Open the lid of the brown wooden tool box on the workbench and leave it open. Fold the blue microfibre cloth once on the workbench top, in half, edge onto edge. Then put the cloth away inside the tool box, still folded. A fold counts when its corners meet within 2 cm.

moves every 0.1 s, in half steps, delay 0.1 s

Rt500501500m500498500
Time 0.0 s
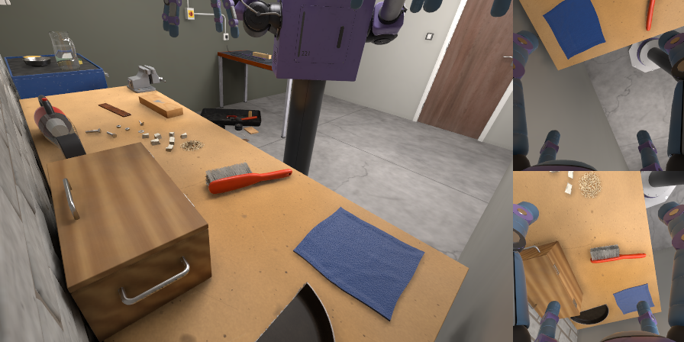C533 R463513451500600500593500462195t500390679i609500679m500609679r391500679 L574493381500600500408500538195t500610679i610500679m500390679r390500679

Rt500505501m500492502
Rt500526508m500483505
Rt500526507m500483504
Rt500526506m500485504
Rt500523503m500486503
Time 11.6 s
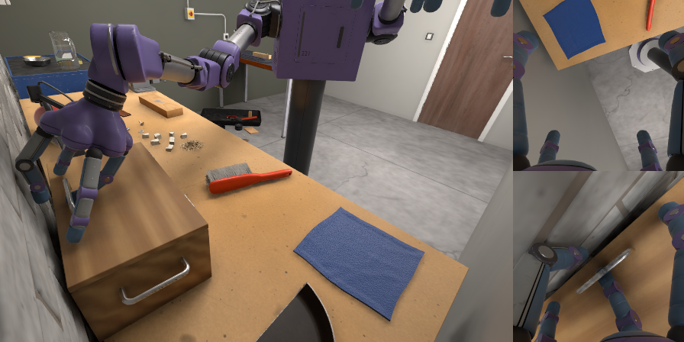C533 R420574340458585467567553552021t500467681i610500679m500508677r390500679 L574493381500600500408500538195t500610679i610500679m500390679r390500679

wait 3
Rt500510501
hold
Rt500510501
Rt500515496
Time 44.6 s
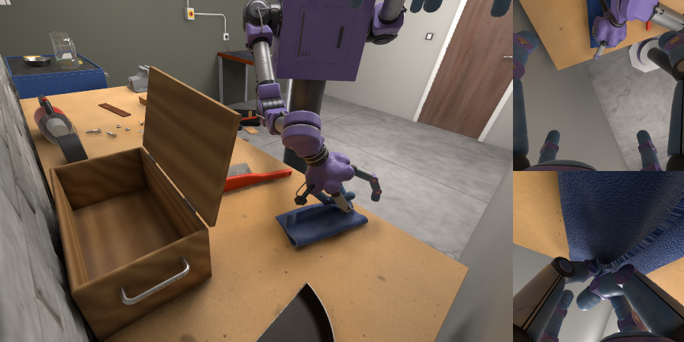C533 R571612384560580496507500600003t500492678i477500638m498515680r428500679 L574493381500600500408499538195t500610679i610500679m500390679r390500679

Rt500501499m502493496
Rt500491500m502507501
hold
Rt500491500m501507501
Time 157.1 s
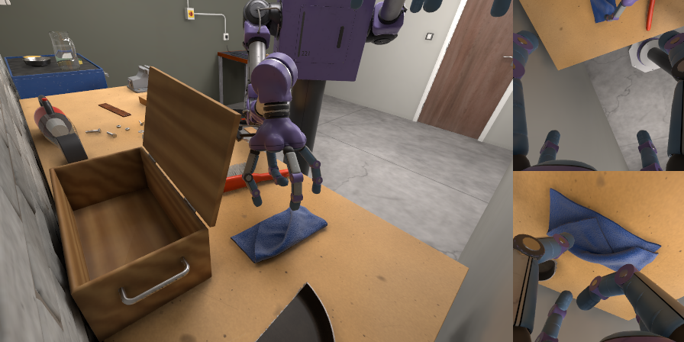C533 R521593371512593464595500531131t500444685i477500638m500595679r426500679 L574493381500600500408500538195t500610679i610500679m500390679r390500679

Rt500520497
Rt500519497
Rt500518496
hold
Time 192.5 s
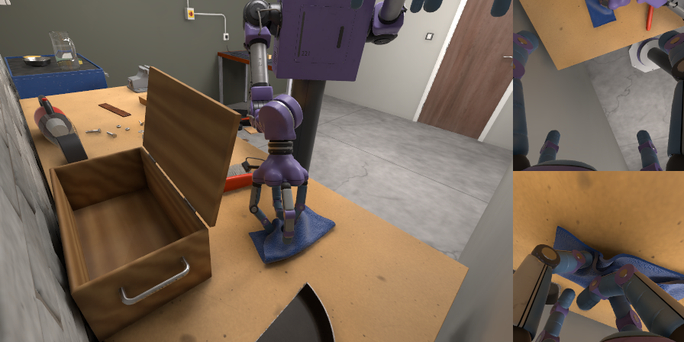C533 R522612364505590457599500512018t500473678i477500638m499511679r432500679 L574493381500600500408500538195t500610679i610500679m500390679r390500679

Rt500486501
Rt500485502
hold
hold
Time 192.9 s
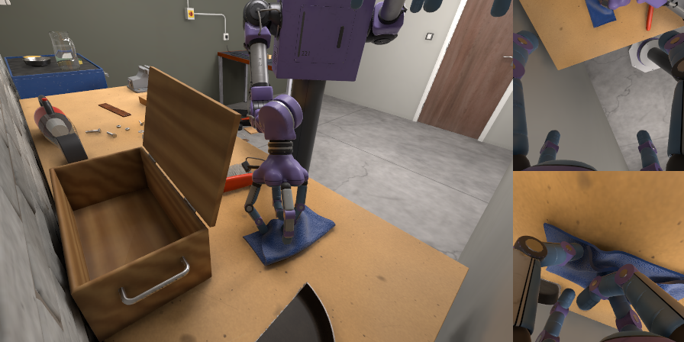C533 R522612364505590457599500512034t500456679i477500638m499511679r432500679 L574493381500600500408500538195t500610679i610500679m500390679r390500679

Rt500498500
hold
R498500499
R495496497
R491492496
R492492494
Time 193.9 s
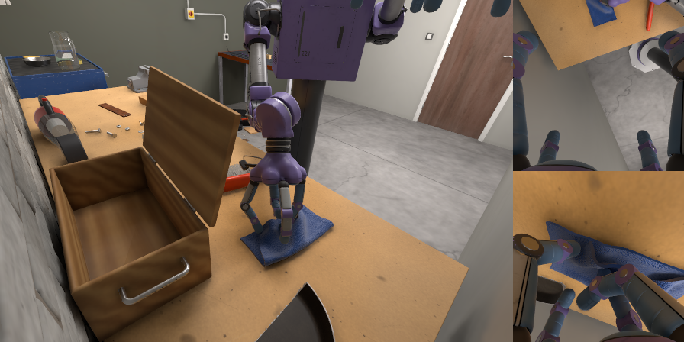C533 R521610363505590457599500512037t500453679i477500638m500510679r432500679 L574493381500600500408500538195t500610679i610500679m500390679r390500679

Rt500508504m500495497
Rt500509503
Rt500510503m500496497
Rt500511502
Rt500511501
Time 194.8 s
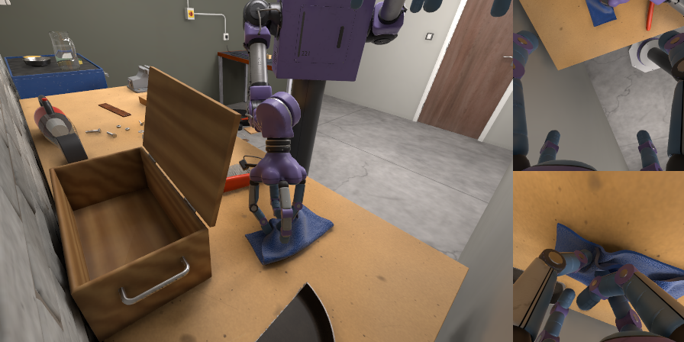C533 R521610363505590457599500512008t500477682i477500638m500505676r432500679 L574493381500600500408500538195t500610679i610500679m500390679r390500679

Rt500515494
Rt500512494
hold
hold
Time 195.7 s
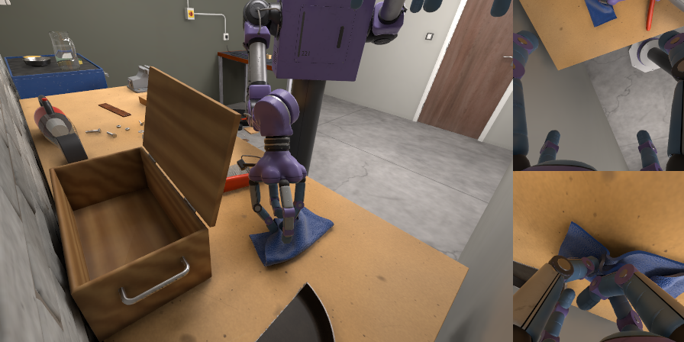C533 R521608360508590456598500517002t500488680i477500638m500510678r432500679 L574493381500600500408500538195t500610679i610500679m500390679r390500679

R500478478498488499500
R499478479496486500500
R498480481496486500500
R498482481496488498500
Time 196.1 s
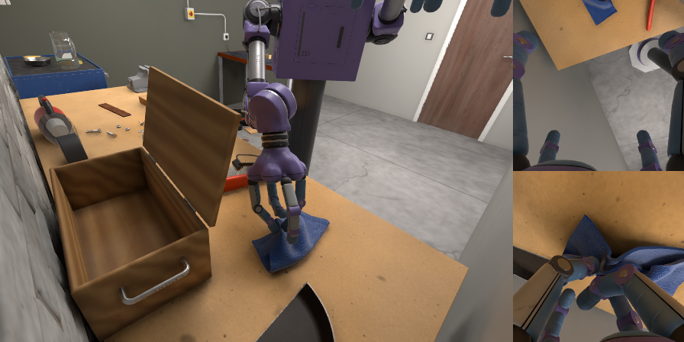C533 R521603355512589456596500527002t500488680i477500638m500510678r432500679 L574493381500600500408500538195t500610679i610500679m500390679r390500679

R498482481496488498500
R500482482496486498500
R500482482496486498500
R499484484496488498500
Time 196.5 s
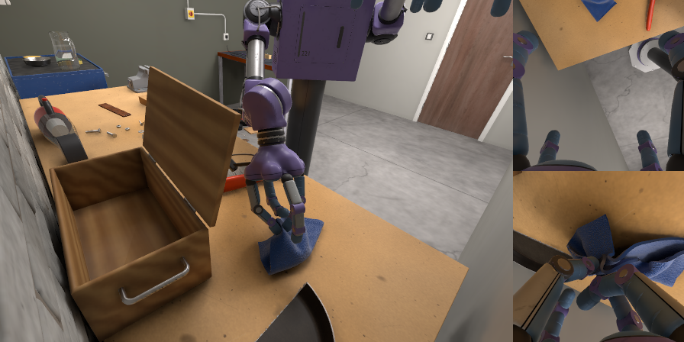C533 R521599351518588455593500536003t500488680i477500638m500510678r432500679 L574493381500600500408500538195t500610679i610500679m500390679r390500679

R498486486496490498500
hold
hold
hold
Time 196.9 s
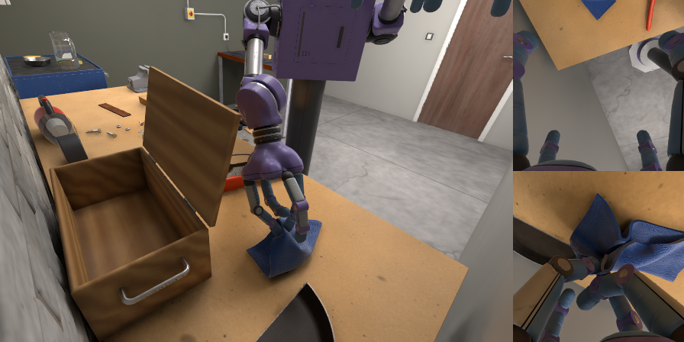C533 R521596348522587455591500543002t500488679i477500638m499510678r432500679 L574493381500600500408500538195t500610679i610500679m500390679r390500679

hold
hold
R494502499500504500500
R487504498498506499500
R480506499496508500500
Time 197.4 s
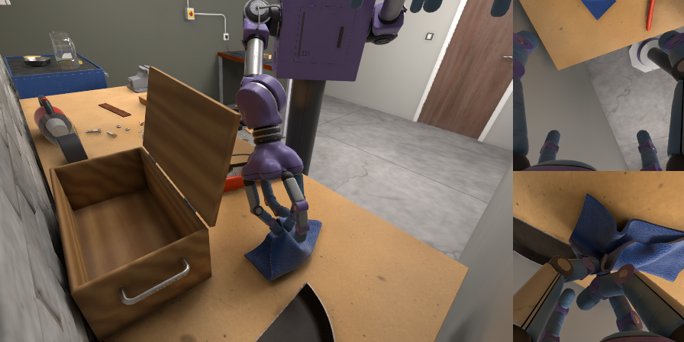C533 R520597348521586454591500541002t500488679i477500638m499510678r432500679 L574493381500600500408500538195t500610679i610500679m500390679r390500679

R479508499496510500500
R479510499496512498500
R480510499496510498500
R480512499496510498500
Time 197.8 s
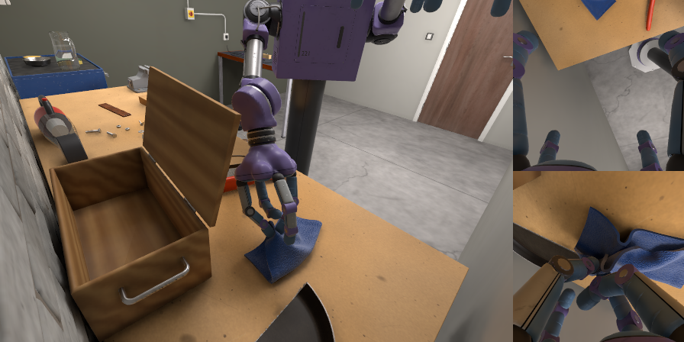C533 R516598348518585451594500535002t500488679i477500638m500510678r432500679 L574493381499600500408499538195t500610679i610500679m500390679r390500679

R483514498496510500500
R483514498496510500500
R485514499496510500500
R484516501496510498500
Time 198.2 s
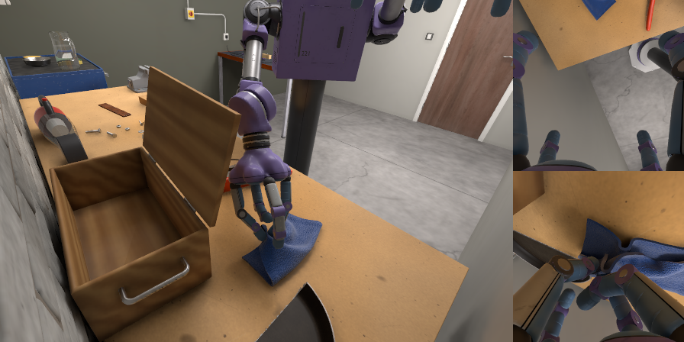C533 R512601347515583447596500528002t500488679i477500638m500510678r432500679 L574493381499600500408499538195t500610679i610500679m500390679r390500679

R487520500498510499500
R487518500497508501500
R491514500497508501500
R493508501
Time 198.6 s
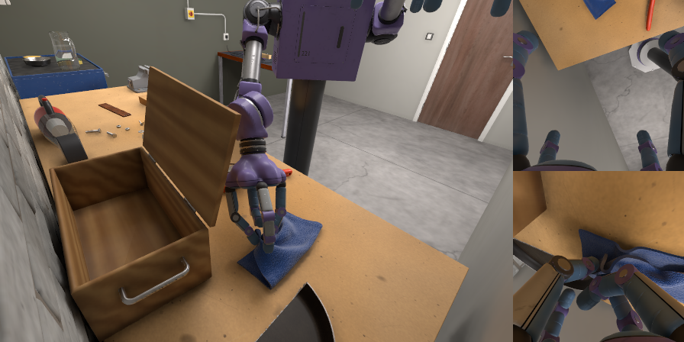C533 R509604347512582445598500522002t500488679i477500638m500510678r432500679 L574493381500600500408499538195t500610679i610500679m500390679r390500679

hold
hold
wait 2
R494502499496500498500
R490502497495500497500
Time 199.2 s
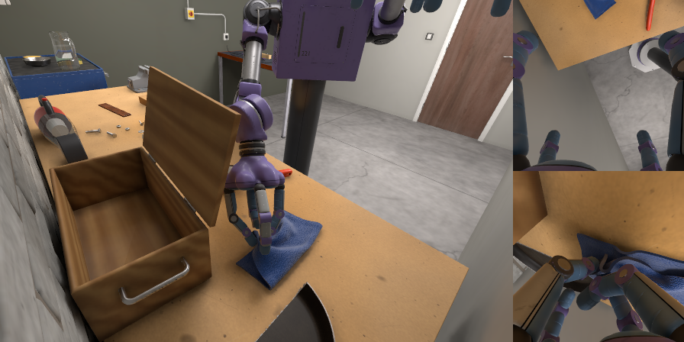C533 R508605347511582444598501519002t500488679i477500638m500510678r432500679 L574493381500600500408500538195t500610679i610500679m500390679r390500679

R486502498492500498500
R487500496492500498500
R484504497492500498500
R480504495492500498500
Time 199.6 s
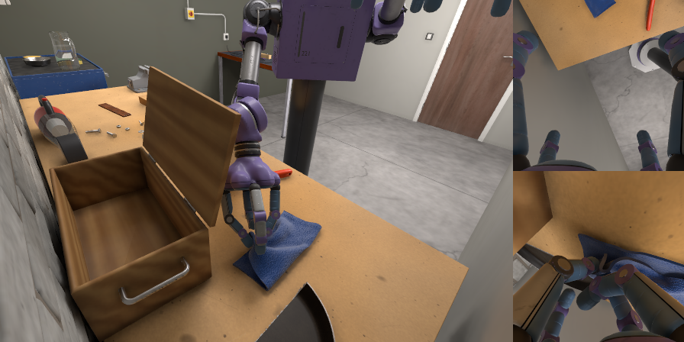C533 R506606347512579440598500519002t500488679i477500638m500510678r432500679 L574493381500600500408499538195t500610679i610500679m500390679r390500679

R480506495492500498500
R479504492492500498500
R479506492492500498500
R481508493494500499500
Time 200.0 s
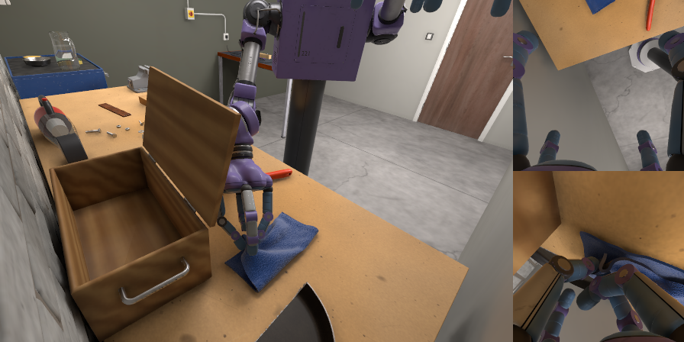C533 R502606345513575436598500520002t500488679i477500638m500510678r432500679 L574493381499600500408499538195t500610679i610500679m500390679r390500679

hold
R496500498
hold
hold
R500498500498498504500
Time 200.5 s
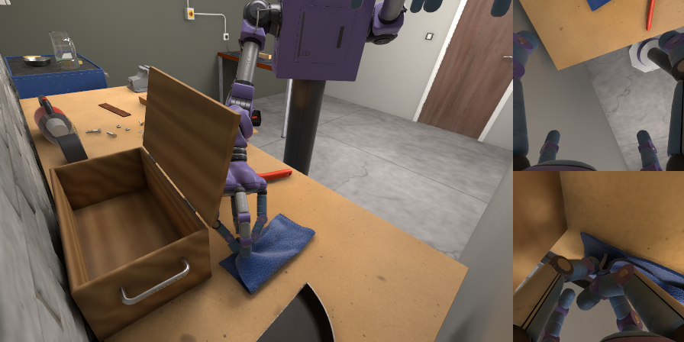C533 R499607344513574434598500520002t500488679i477500638m500510678r432500679 L574493381500600500408499538195t500610679i610500679m500390679r390500679

R502498501497496505500
R504498502498496508500
R502496501498496508500
R502496501498494508500
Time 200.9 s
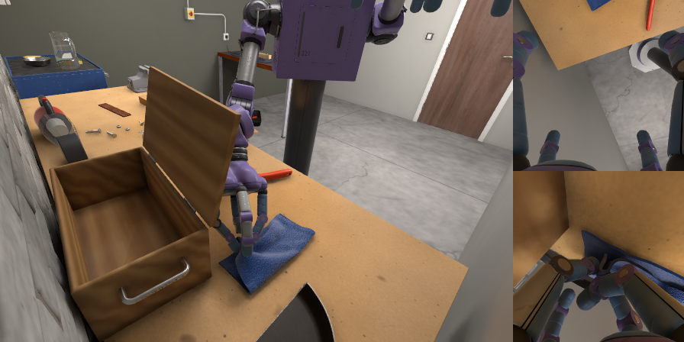C533 R499607344512573433598504522002t500488679i477500638m500510678r432500679 L574493381500600500408500538195t500610679i610500679m500390679r390500679

R502498501500494509500
R502498501500494509500
R502496501498496508500
R502496501497496510500
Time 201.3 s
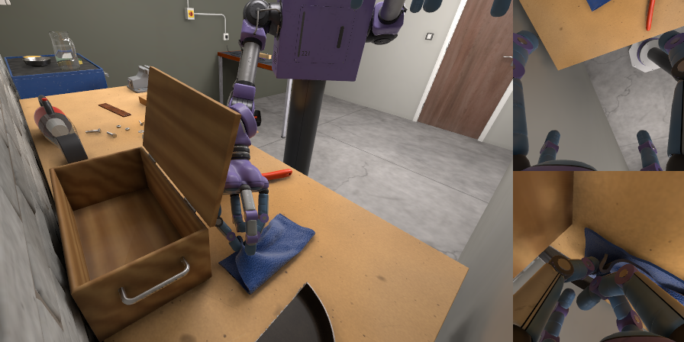C533 R500606344510574433596510526002t500488679i477500638m499510678r432500679 L574493381500600500408500538195t500610679i610500679m500390679r390500679

R504496502499494511500
R502496501500494509500
R502496501498494508500
R502496501498494508500
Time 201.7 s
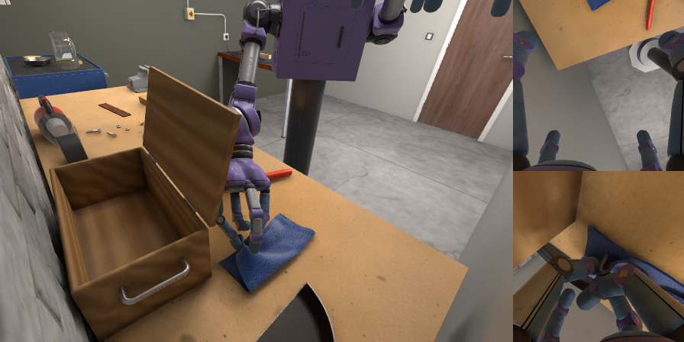C533 R500605345508574433594517530002t500488679i477500638m499510678r432500679 L574493381500600500408500538195t500610679i610500679m500390679r390500679

R502496501498496508500
R502496501498496508500
R501498503499494511500
R501498503499494511500
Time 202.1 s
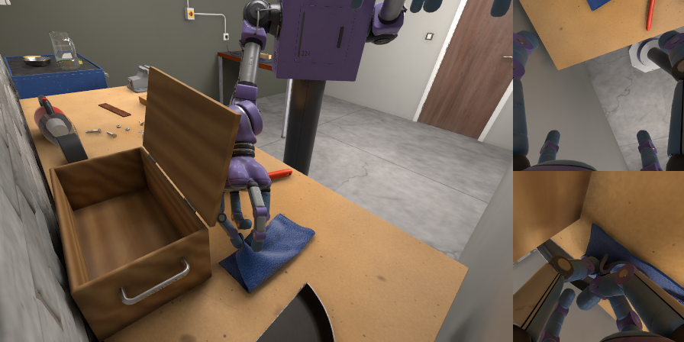C533 R500604345506573432592523533002t500488679i477500638m499510678r432500679 L574493381500600500408500538195t500610679i610500679m500390679r390500679

R502496501498494508500
R502496501498496508500
R502498501499496506500
R502498501500498504500
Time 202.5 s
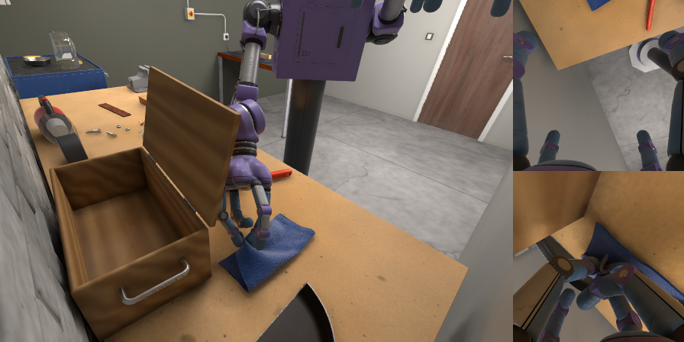C533 R500604345504573432589529536002t500488679i477500638m499510678r432500679 L574493381500600500408500538195t500610679i610500679m500390679r390500679

hold
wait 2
Rt500506496m501499499
Rt500491500m501507501
hold
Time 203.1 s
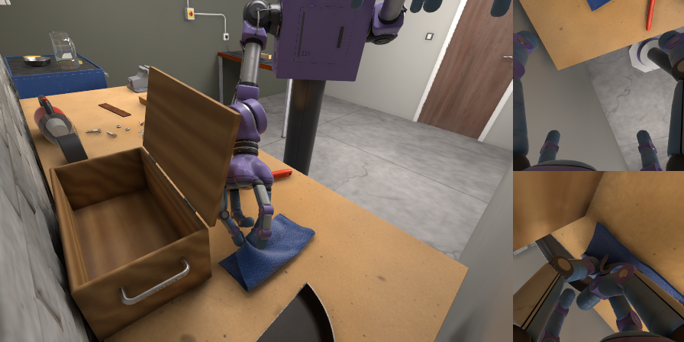C533 R501603345503573432588531537003t500488679i477500638m499511678r432500679 L574493381500600500408500538195t500610679i610500679m500390679r390500679

Rt500491500
Rt500490499
Rt500490499
Rt500488500
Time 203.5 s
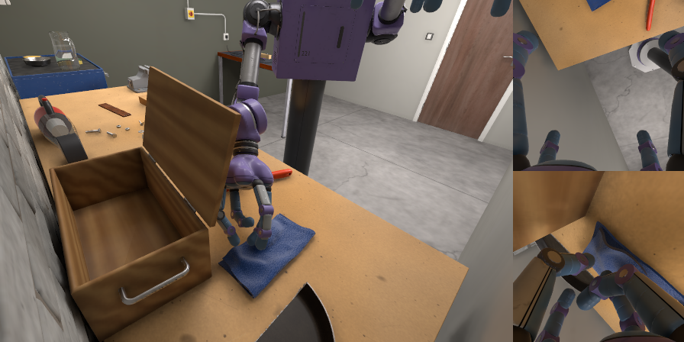C533 R501603345503573432588531537019t500478679i477500638m500517679r432500679 L574493381500600500408500538195t500610679i610500679m500390679r390500679

Rt500489501
hold
hold
hold
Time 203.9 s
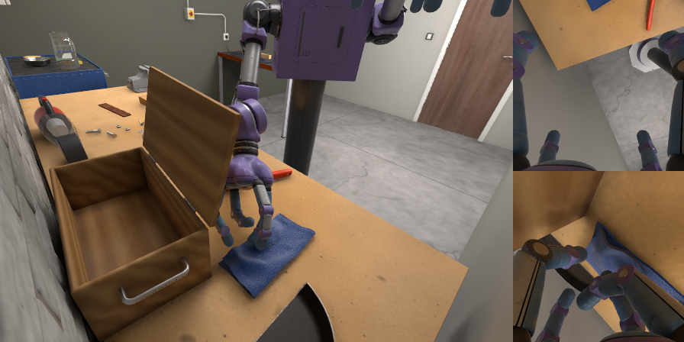C533 R501603345503573432588531537033t500464679i477500638m500517679r432500679 L574493381500600500408500538195t500610679i610500679m500390679r390500679

hold
Rt500497500m500507500
hold
Rm500507500
Rm500507500
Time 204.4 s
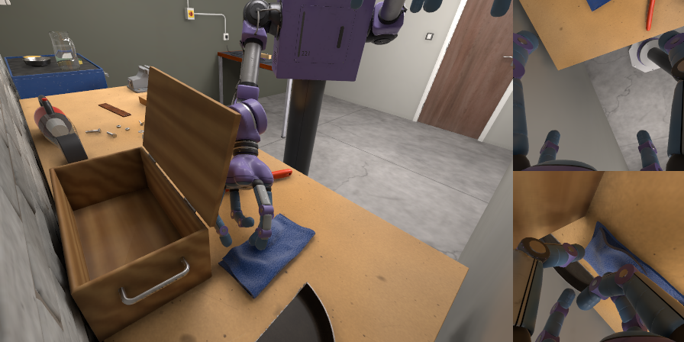C533 R501603345503573432588531537042t500460679i477500638m500522679r432500679 L574493381500600500408500538195t500610679i610500679m500390679r390500679

Rm500507500
Rm500507500
Rm500507499
Rm500508500
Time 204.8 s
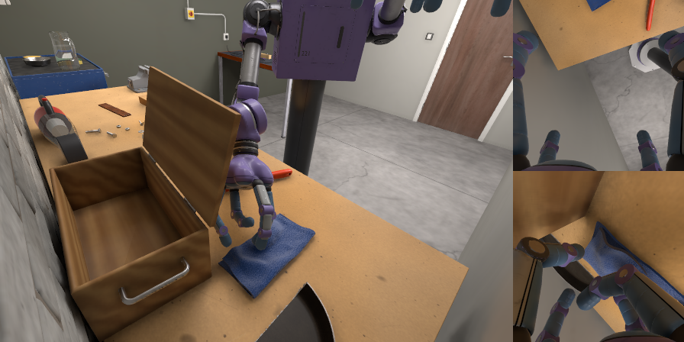C533 R501603345503573432588531537050t500460679i477500638m500530679r432500679 L574493381500600500408500538195t500610679i610500679m500390679r390500679

Rm500509501
Rm500507501
hold
hold
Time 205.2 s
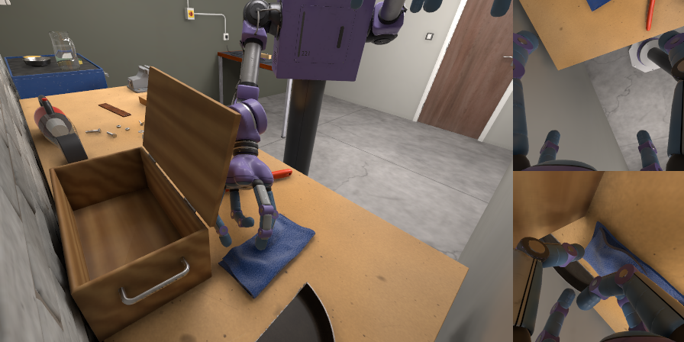C533 R501603345503573432588531537059t500460679i477500638m500539679r432500679 L574493381500600500408500538195t500610679i610500679m500390679r390500679

R506500505502496496500
R515498510501492494500
R524496516503488490500
R531496519504484487500
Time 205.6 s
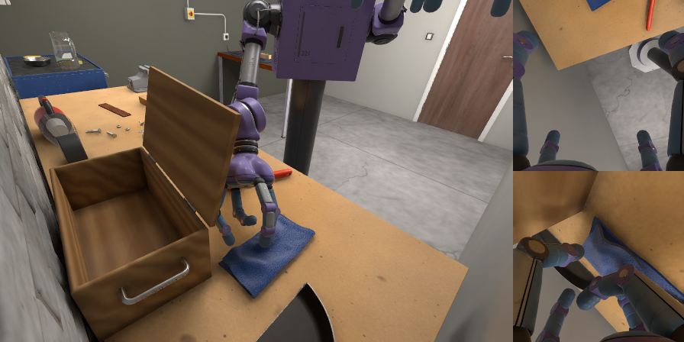C533 R503603347508573432587528540060t500460679i477500638m500540679r432500679 L574493381500600500408499538195t500610679i610500679m500390679r390500679

R536496522505482485500
R538496523506480483500
R538498523506478483500
R534502521507478486500
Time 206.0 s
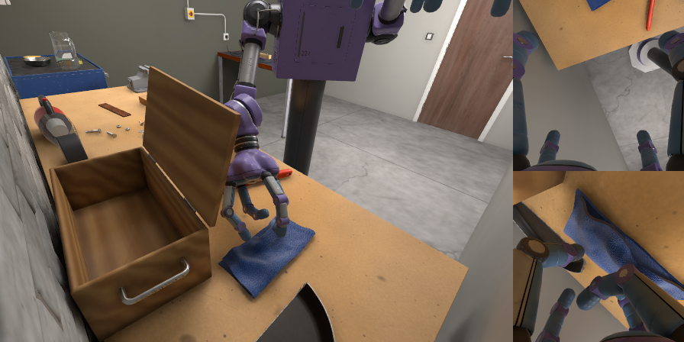C533 R511602352524574437583517553060t500460679i477500638m500540679r432500679 L574493381500600500408499538195t500610679i610500679m500390679r390500679

R535504519507478486500
R533506518509478486500
R532506517508478488500
R528506516508480488500
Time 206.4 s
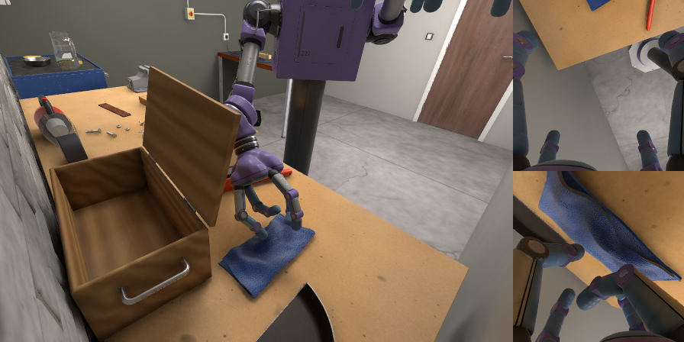C533 R519604356540574446575507566060t500460679i477500638m500540679r432500679 L574493381500600500408500538195t500610679i610500679m500390679r390500679

R523506513507484490500
R515504510505490494500
R508502506502494496500
hold
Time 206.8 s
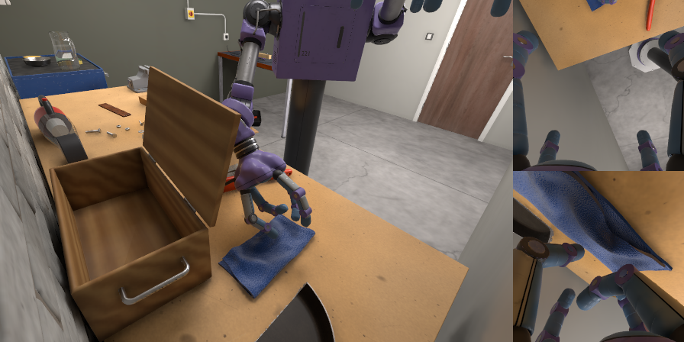C533 R524604359549573453569500573060t500460679i477500638m500540679r432500679 L574493381500600500408500538195t500610679i610500679m500390679r390500679

hold
hold
R509508491503500504500
R516518485505500504500
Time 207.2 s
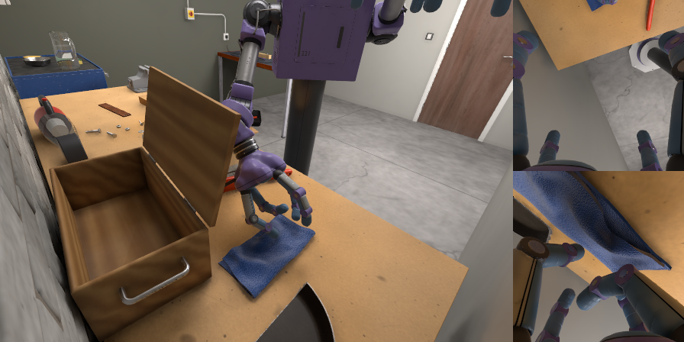C533 R524605359550573454568500573060t500460679i477500638m500540679r432500679 L574493381500600500408500538195t500610679i610500679m500390679r390500679

R519526483506500505500
R515528487505500507500
R511526492
R504522495503500504500
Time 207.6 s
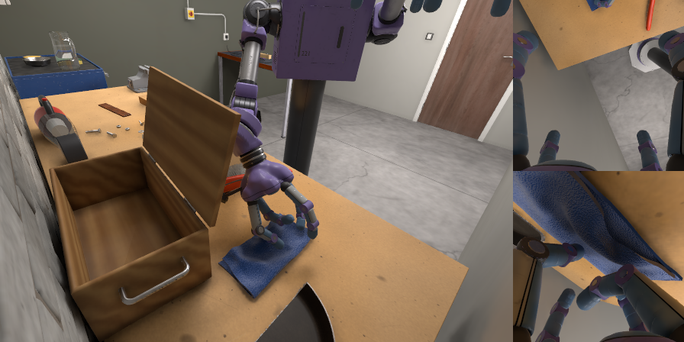C533 R527610356547577457568500574060t500460679i477500638m500540679r432500679 L574493381500600500408500538195t500610679i610500679m500390679r390500679

R500516500
R500506500
hold
hold
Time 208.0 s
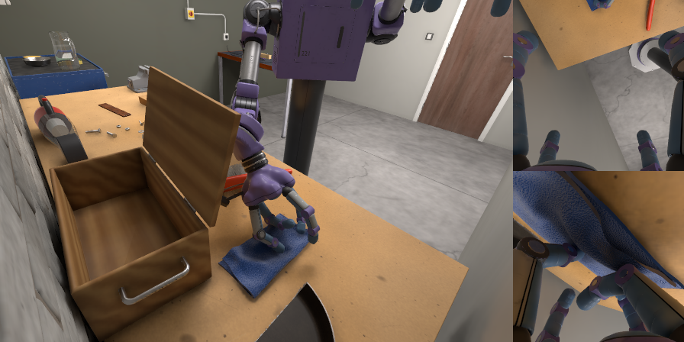C533 R527612356546578458568500574060t500460679i477500638m499540679r432500679 L574493381500600500408500538195t500610679i610500679m500390679r390500679

R509502509500502500500
R518502518500504500500
R529502527500504500500
R537502533500504500500
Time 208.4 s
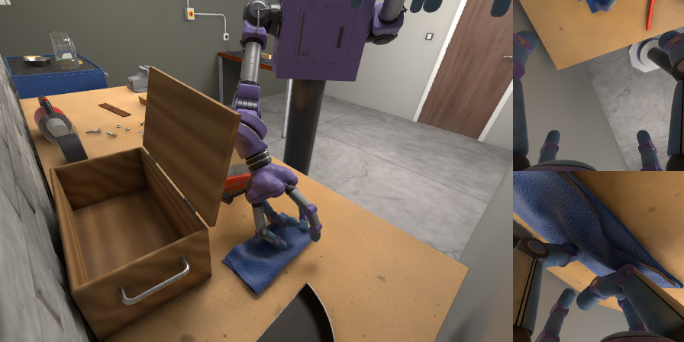C533 R530612358545578456569500572060t500460679i477500638m499540679r432500679 L574493381500600500408499538195t500610679i610500679m500390679r390500679

R542502538500506500500
R542502538500506500500
R540502537501506498500
R539502534503506499500
